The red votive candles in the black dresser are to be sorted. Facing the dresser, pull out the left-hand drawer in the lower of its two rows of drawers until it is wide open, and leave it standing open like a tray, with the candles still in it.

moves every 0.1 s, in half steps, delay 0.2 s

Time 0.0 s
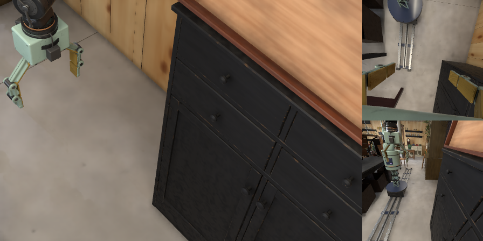C553 R438820507500600500573500568176e365646532

hold
R508504498504502500500
R520508495509506500500
R534514490516512500500
R544520489522516499500
R556524485527518499500
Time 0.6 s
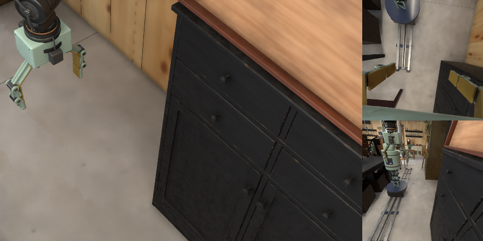C553 R442821507500600506576496565176e368649529

R562526484530520497500
R566526484533522498500
R566528484534522495500
R569528484534522495500
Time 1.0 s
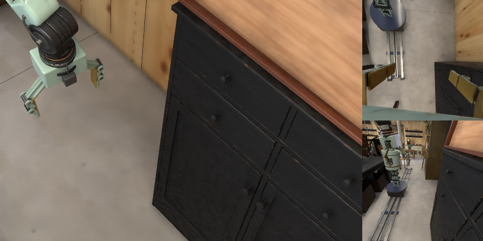C553 R453826504501597522584487553176e374658520

R566528484534522495460
R567526485534524495460
R567528485536524494460
R570526486535524492500
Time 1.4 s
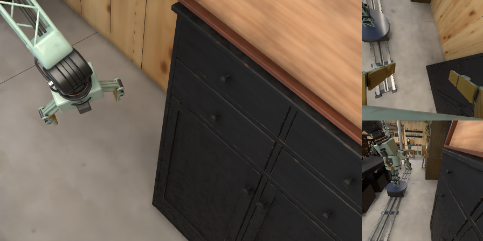C553 R469832500507589546592476532176e385679503

R570526486535524492460
R568526487533524493460
R568526487534526495460
R568526490536526494460
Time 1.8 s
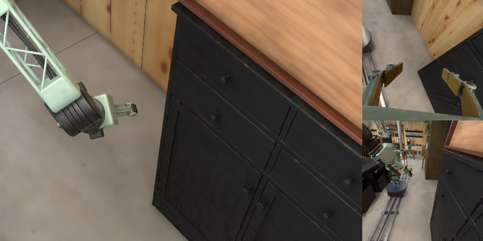C553 R484837497517576563595470511134e391698491

R569526489535526492460
R569526489533526493463
R570526491533526493500
R571526492536526494500
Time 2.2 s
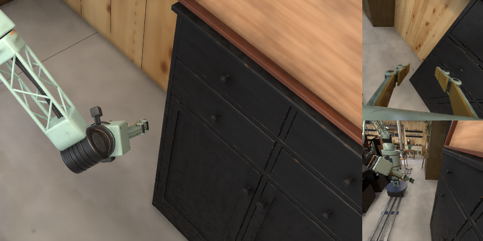C553 R496842495527562573595469491085e395714484

R571524495536526494500
R571524495534528495500
R570522498533528493500
R571522499533528493500
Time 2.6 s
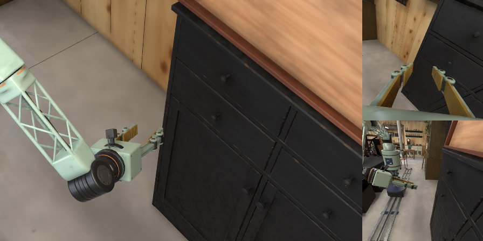C553 R511847494539545580592474470070e398736478

R572524501534528495500
R572520506536528494500
R573520507536528494500
R570518514532528496500
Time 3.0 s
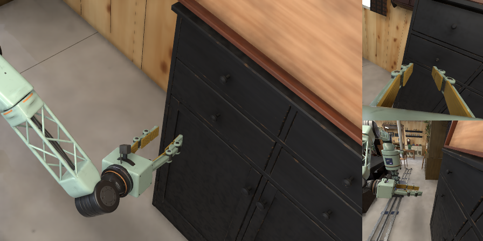C553 R526852494553526581585482450070e401757477

R561514519529526495500
R550508520525524495500
R539508517521520497500
R528502517517516497500
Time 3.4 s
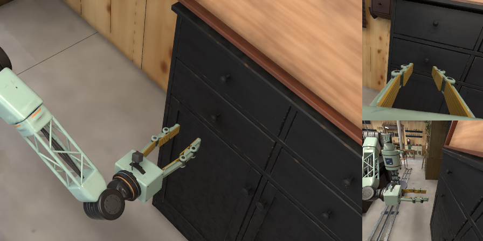C553 R541855498566507574575495434070e405776482

R519502514511512499500
R511500508
hold
hold
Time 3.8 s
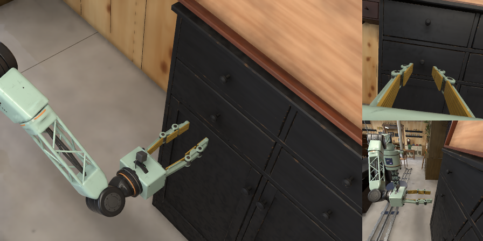C553 R545855500572500569569500428070e407778486

hold
R502500503500500500475
R514496517
R528492535
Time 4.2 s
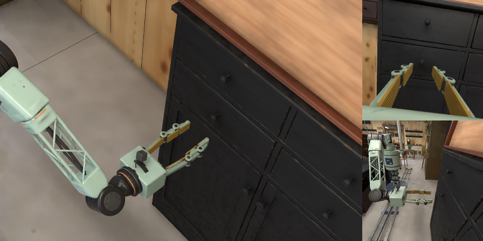C553 R546855500572500569569500428070e407777486

R541490548
R544492551
R544494546
R538498539
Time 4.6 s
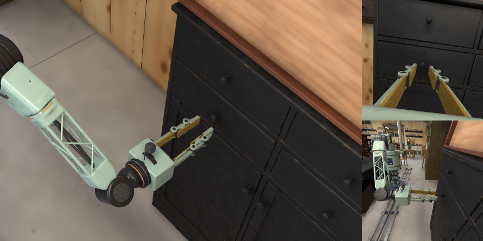C553 R553853509572500570570500428045e410780492

R528498526
R519498517
R509500509
hold
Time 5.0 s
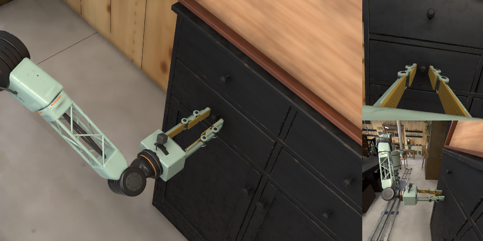C553 R560853516572500570570500428045e412783497

hold
R500500500502502499460
R500500500500500500460
R500500500500500500460
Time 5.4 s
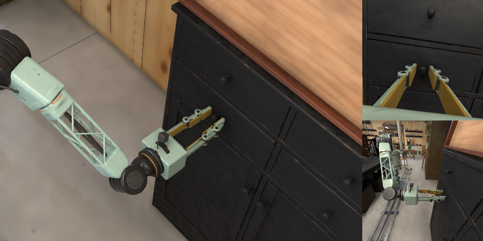C553 R560853516572500569569500428045e413783498

R499498498500500500460
R500500500500500500468
hold
hold
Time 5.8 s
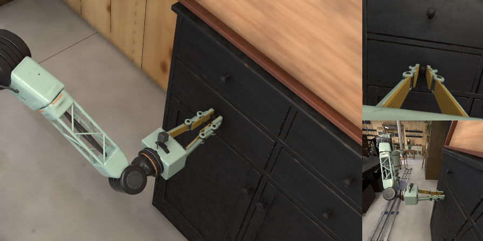C553 R560853516572500569569500428025e413783498

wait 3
R491500491
R479500479
R461500462
R448500451
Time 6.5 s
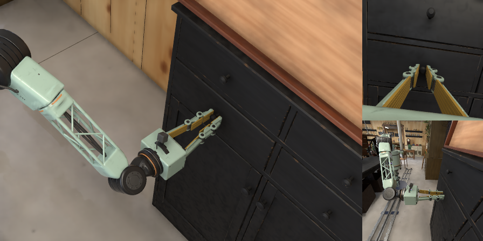C553 R558853514572500569569500428024e412781496

R435500438
R426500429
R421500425
R420500423
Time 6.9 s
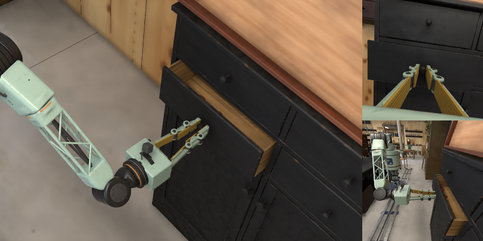C553 R545853502572500569569500428024e407774487

R419500421
R419500421
R424500426
R426500429
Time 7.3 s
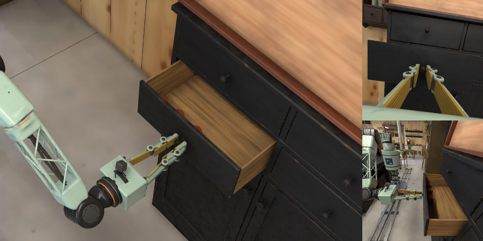C553 R528853486572500569569500428024e400768474

R433500434
R440500442
R451500454
R461500462
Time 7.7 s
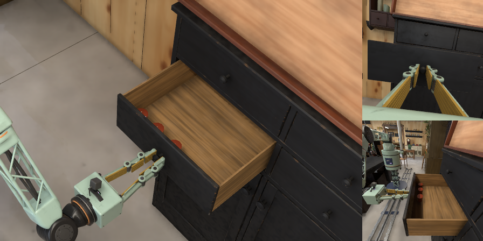C553 R513853472572500569569500428024e391765463

R470500471
R477500479
R484500484
R489500488
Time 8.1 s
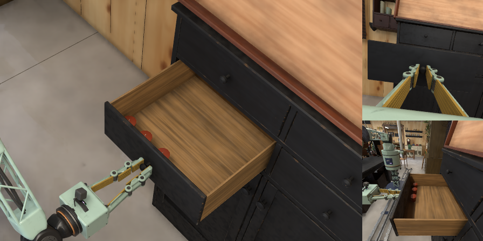C553 R507853465572500569569500428024e388764459

R492500493
hold
hold
R493500495500500500519
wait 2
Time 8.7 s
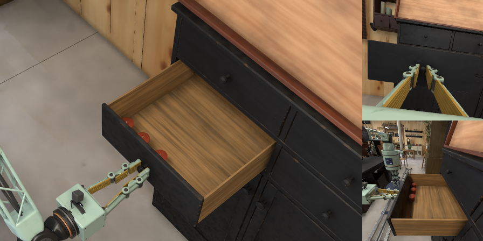C553 R506853464572500569569500428024e387764458

R498500497
hold
hold
R493500492500500500536
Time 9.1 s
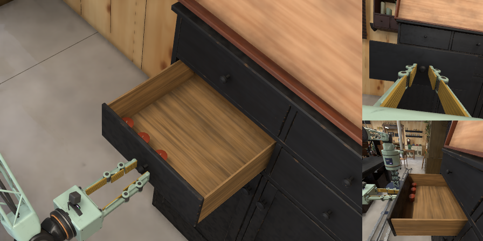C553 R505853463572500569569500428044e386764457

R479500479
R461500462
R447500450
R441500444
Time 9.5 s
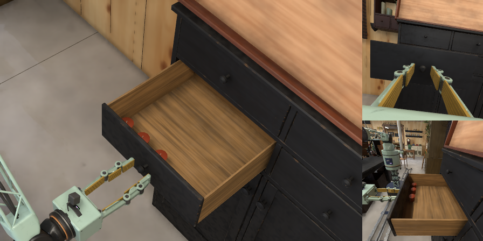C553 R503853461572500569569500428067e385764456

R445500446
R456500458
R470500471
R484500484
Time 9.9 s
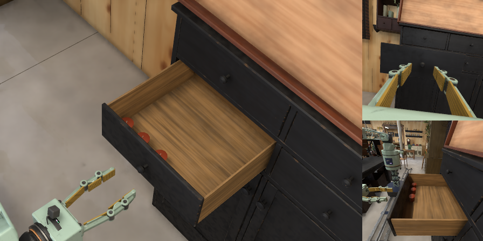C553 R491853450573500568568500427080e377763448

hold
hold
hold
hold
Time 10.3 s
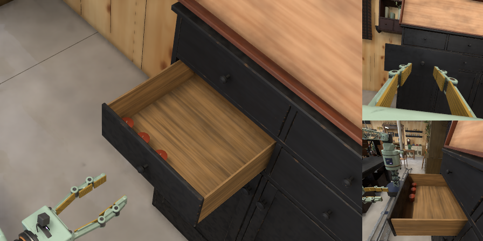C553 R487853446572500569569500428080e374763445

hold
hold
hold
hold
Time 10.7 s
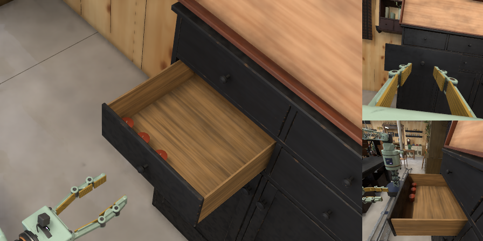C553 R487853446572500569569500428080e374763445

hold
hold
hold
hold
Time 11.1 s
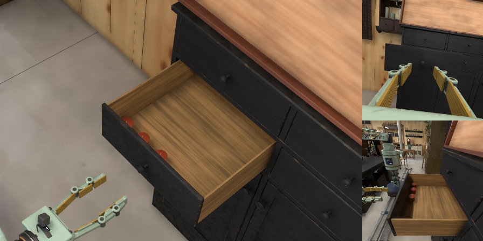C553 R487853446572500569569500428080e374763445

done
